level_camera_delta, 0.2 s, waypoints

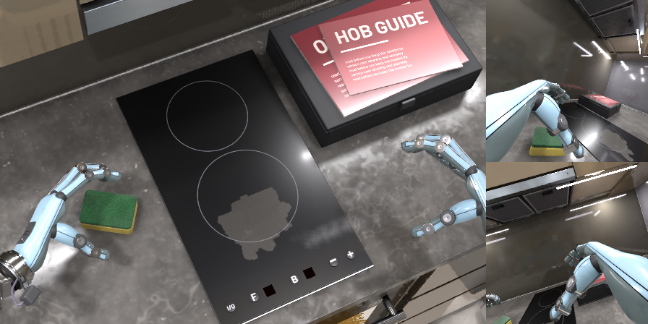R 341 1127 528, -88 47 7, -9 -31 95, 108, tips 16 23 126, 25 155 127, 7 155 127, -11 156 122, -28 156 103. L -150 1255 525, 85 53 8, -7 25 -97, 108, tips 16 -24 126, 25 -155 128, 6 -155 127, -12 -156 122, -28 -156 103. Camera 1385, 6 89 45, 100 -6 0

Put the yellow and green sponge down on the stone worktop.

R500500500500500500500 L503484480500502498500t500502499i500500500m500501500r500500500l500500501
